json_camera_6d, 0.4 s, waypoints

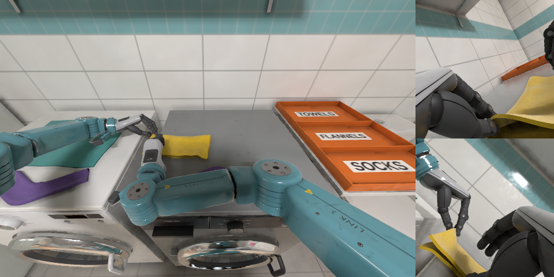R -169 47 487, -7 10 99, -7 -99 10, 37, tips 14 21 125, 21 73 125, 4 73 126. L -227 -22 587, 69 50 53, -60 80 2, 0, tips 15 -40 125, 21 -51 126, 3 -49 125. Base. Head 0 40. Camera 393, 0 -76 -65
{"right": {"position": [-0.169, 0.047, 0.487], "rotation": [-0.995, 0.067, -0.076, -0.074, -0.992, 0.099], "gripper": 0.037, "thumb": [0.014, 0.021, 0.125], "index": [0.021, 0.073, 0.125], "middle": [0.004, 0.073, 0.126]}, "left": {"position": [-0.227, -0.022, 0.587], "rotation": [0.410, 0.331, -0.850, -0.601, 0.799, 0.022], "gripper": 0.000, "thumb": [0.015, -0.040, 0.125], "index": [0.021, -0.051, 0.126], "middle": [0.003, -0.049, 0.125]}, "base": [0.000, 0.000, 0.000], "head": [0.000, 0.701]}

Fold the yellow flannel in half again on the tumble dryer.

{"right": {"position": [-0.169, 0.047, 0.487], "rotation": [-0.995, 0.066, -0.081, -0.073, -0.993, 0.096], "gripper": 0.037, "thumb": [0.015, 0.021, 0.125], "index": [0.022, 0.073, 0.125], "middle": [0.004, 0.073, 0.125]}, "left": {"position": [-0.226, -0.022, 0.589], "rotation": [0.457, 0.046, -0.888, -0.487, 0.849, -0.207], "gripper": 0.000, "thumb": [0.020, -0.076, 0.107], "index": [0.018, -0.027, 0.113], "middle": [0.005, -0.039, 0.119]}, "base": [0.000, 0.000, 0.000], "head": [0.002, 0.701]}
